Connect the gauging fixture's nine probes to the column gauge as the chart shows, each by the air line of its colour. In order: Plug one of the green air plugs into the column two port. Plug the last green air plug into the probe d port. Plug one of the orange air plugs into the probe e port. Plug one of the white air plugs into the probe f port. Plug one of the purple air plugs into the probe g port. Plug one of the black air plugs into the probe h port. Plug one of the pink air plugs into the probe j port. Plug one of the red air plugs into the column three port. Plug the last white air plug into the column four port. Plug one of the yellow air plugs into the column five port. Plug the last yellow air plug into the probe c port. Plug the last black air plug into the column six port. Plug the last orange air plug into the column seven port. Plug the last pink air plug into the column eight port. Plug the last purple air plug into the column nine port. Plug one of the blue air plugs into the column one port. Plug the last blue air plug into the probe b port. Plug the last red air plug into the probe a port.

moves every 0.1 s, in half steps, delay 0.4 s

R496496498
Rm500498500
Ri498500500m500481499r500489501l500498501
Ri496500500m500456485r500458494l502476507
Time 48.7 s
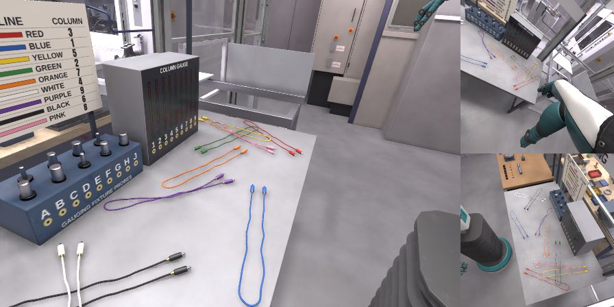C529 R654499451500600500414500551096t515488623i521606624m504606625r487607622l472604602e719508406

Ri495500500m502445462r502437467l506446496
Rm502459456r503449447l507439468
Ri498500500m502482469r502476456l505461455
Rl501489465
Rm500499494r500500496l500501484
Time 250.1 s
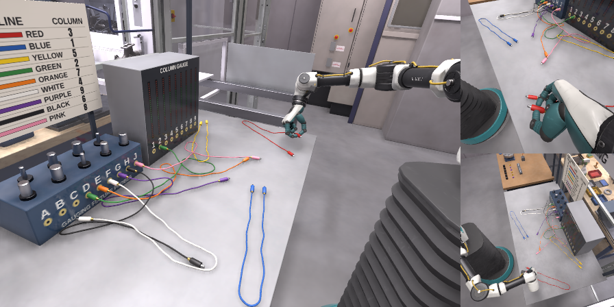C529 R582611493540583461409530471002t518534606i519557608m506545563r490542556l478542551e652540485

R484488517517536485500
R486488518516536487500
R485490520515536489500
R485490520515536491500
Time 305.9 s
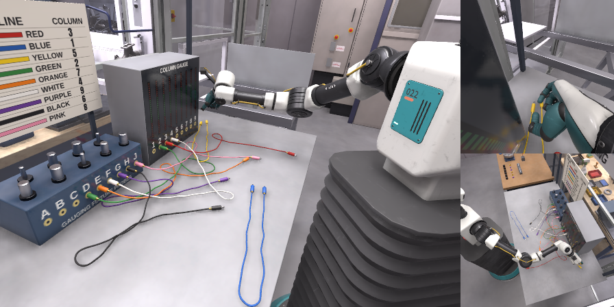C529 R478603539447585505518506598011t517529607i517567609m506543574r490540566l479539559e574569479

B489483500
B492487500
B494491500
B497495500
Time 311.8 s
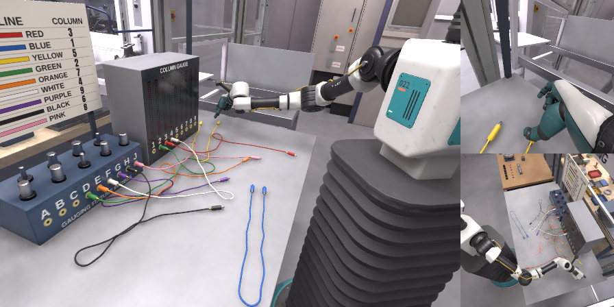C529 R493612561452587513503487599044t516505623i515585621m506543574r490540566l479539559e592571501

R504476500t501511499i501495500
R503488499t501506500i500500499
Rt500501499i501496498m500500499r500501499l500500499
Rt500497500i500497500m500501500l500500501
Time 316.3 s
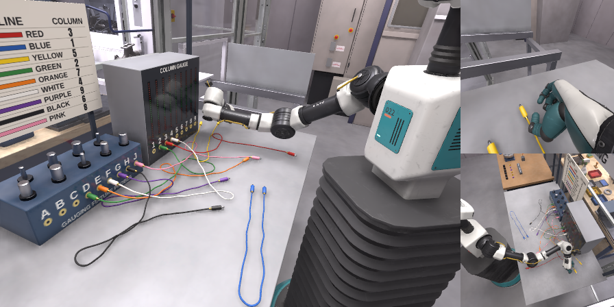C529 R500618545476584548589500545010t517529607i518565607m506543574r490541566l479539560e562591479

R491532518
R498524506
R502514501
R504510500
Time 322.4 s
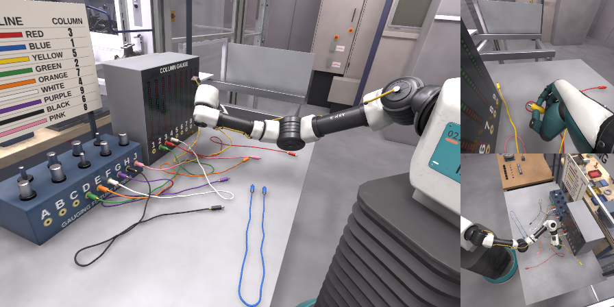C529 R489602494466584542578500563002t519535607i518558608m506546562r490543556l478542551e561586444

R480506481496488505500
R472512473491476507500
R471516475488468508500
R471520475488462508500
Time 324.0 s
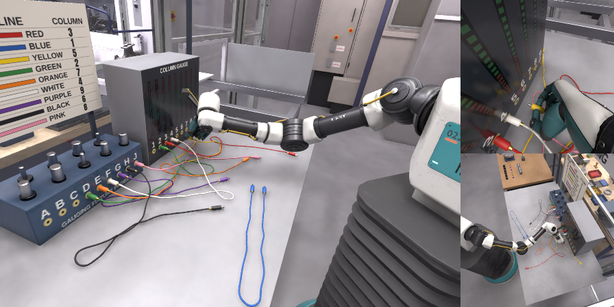C529 R466617480445584496530524592001t519536606i518558608m506546562r490543556l478542551e565588446

hold
hold
hold
R493496506
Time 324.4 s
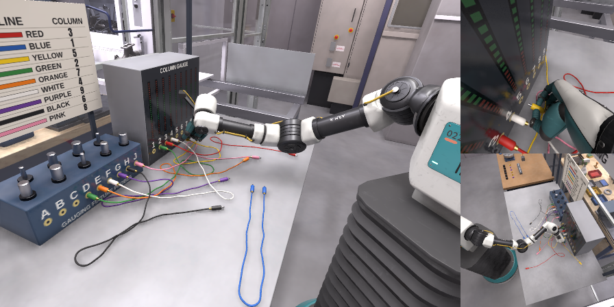C529 R464618480445584496530524592001t519536606i518558608m506546562r490543556l478542551e562588443

R485496511
R484496508
R490498504
R495496502
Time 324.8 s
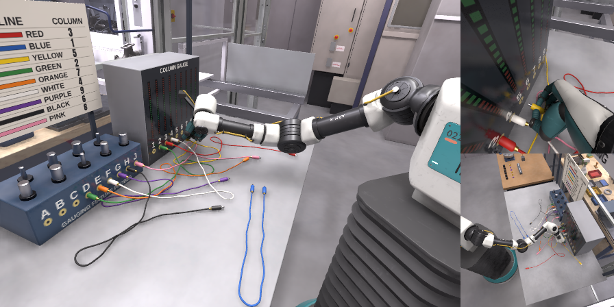C529 R464618481445584496530524592001t519535606i518558607m506546562r490543556l478542551e562588443

R495494502
R495494502
R497494503
R497490501t501506498
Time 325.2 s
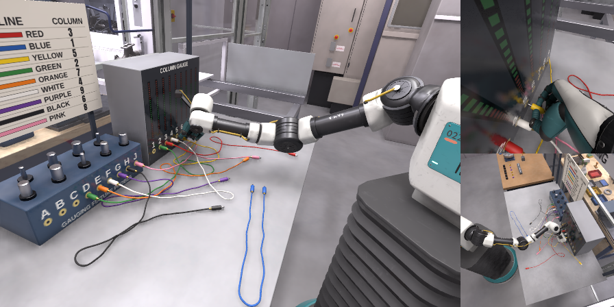C529 R461618483446584496530524592001t519535606i518558607m506546562r490543556l478542551e558586440

R498490499t501507498i501493497
R499490497t501508497i501492496
Rt502509496i502491495
Rt502510495i502489494
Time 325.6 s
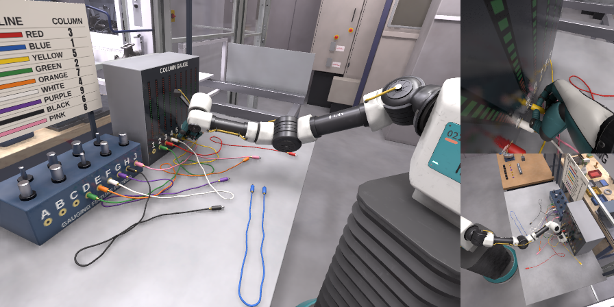C529 R460618483446584496530524592001t519535606i518558607m506546562r490543556l478542551e556584439

Rt502511494i502488493
hold
R499492497t503516491i504484490
R496492498t503518489i504482488
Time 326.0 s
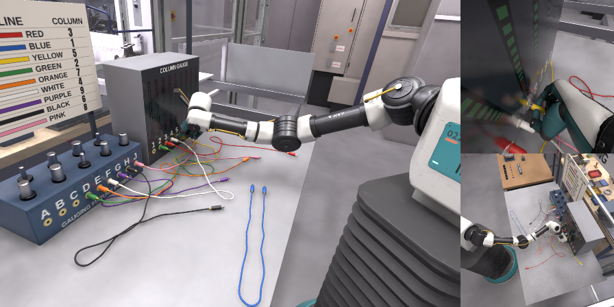C529 R460618483446584496530524592001t518536606i518558608m506546562r490543556l478542551e556584438

R493490497
R490490498
R486490498
R483490499
R483488499
R486488497
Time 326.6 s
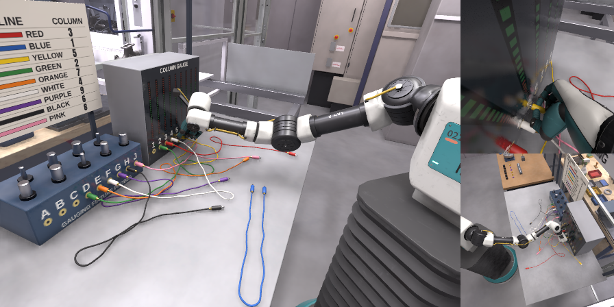C529 R459617483446584496530524592001t518536606i518558608m506546562r490543556l478542551e555583438

R493488497
R501492498
R505494498
hold
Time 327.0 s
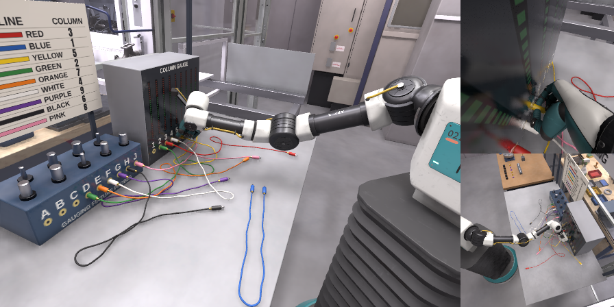C529 R458617484446584496531524592000t517537606i518559608m506546562r490543556l478542551e552581435

hold
hold
Rt502509496i502489494
Rt499500500i500499500
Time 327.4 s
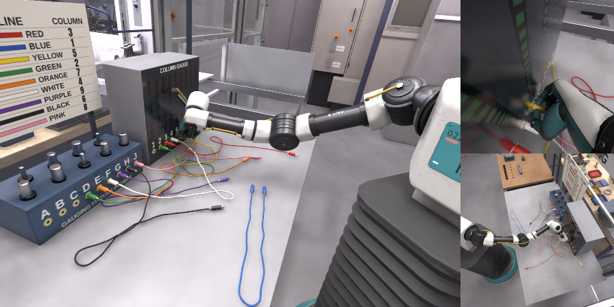C529 R458617484446584496530524592000t517537606i518558608m506546562r490543556l478542551e553582436

R502490496t500498500i500502500
R503488497t500495502i500504500
R508484497t500493501i499507499m500499503r500499502l500499501
R517480496500498500500m500498507r500498506l501497503
R532466491501494498500i499503499m500498507r500499504l500498505
R545454484500488494500t500499499m500499507r500499503l500499503
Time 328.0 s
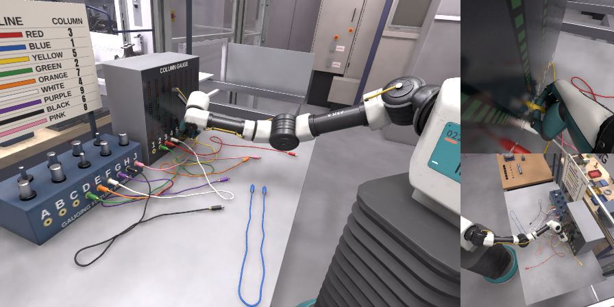C529 R458617484446584496530524592002t517536606i518560609m506546562r490543556l478542551e553582437

R556448475502478490500i500499500m500500505r500499505l500500502
R558448470503470488500l501500502
R559450468503464486500m500500502r500500504
R556450469502466486500l500500502
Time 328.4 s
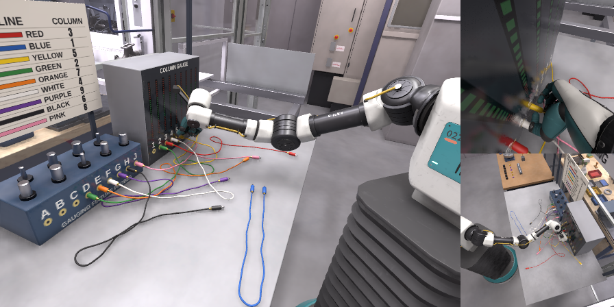C529 R460614483446584495528524593011t517529607i517566608m506543568r490541560l479539554e556584440

R551456471501474487500l500500502
R543462474501482492500r500500501
R527476483l500500502
R512488492
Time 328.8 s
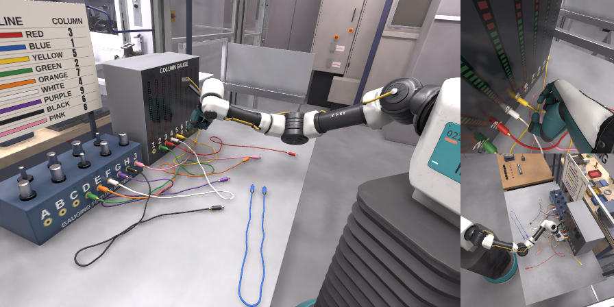C529 R471604477453588488513520597010t517529606i517565608m506543573r490540565l479539557e567584454

R503496497
hold
hold
B501497497
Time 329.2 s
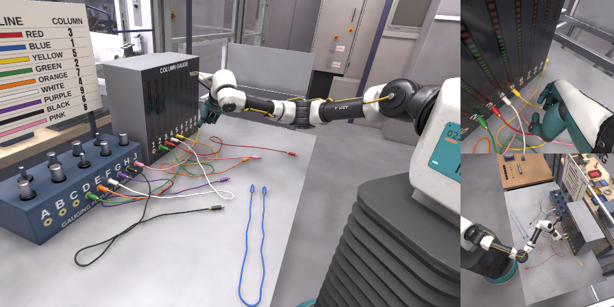C529 R479598473460590484501518598010t517529606i517565608m506543574r490540566l478539559e575575466

B503488488
B505475475
B507463464
B508456457
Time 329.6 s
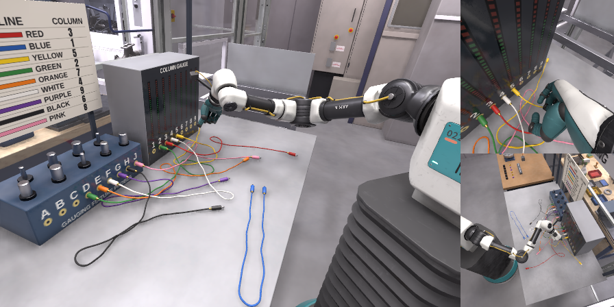C529 R479598472460590483501519598010t517529606i517565608m506543574r490540566l478539560e575575466

B508454455
B508456457
B507464464
B505475475
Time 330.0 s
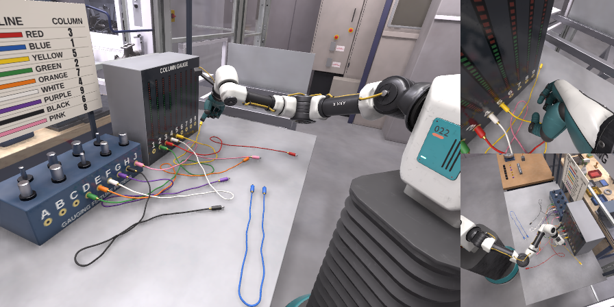C529 R482597490459590486508518598010t517529606i517565608m506543574r490540566l478539560e577575478

B502488488
hold
hold
hold
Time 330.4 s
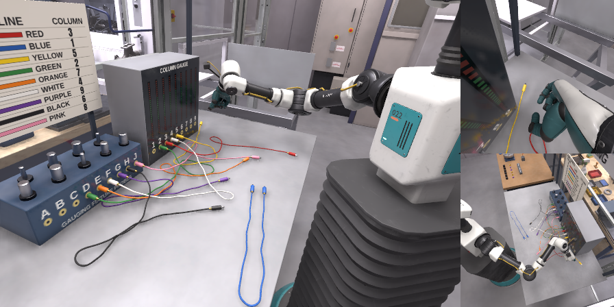C529 R488599526458590491520519596010t517529606i517565608m506543574r490540566l478539560e582574501

hold
hold
hold
hold
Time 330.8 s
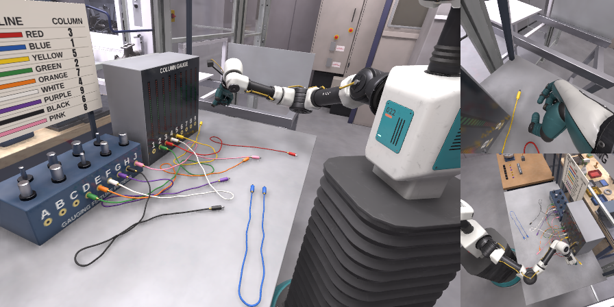C529 R490597530458590492522518596010t517529606i517565608m506543574r490540566l478539560e583575505

hold
R500492500501492498500
R496492505500482494500
R494494508502472490500
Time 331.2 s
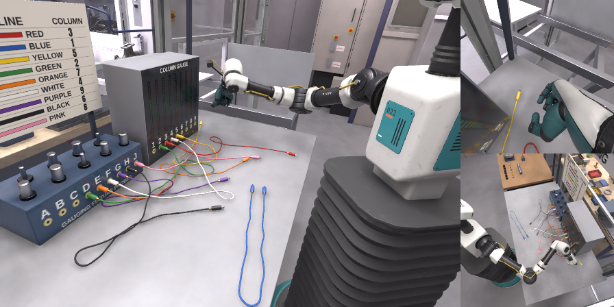C529 R490598531458590492522519596010t517529606i517565608m506543574r490540566l478539560e583575505

R494496508503466488500
R492498508503464488500
R492498508505462489500
R491500507505462487500
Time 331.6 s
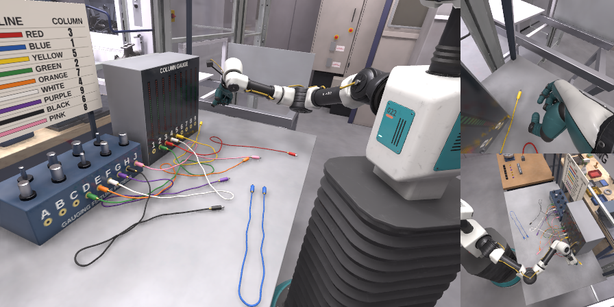C529 R490598531460591490517518597010t517529606i517565608m506543574r490540566l478539560e583574505

R492500510507462488500
R490502509507462488500
R489502511507462488500
R487504512507462488500
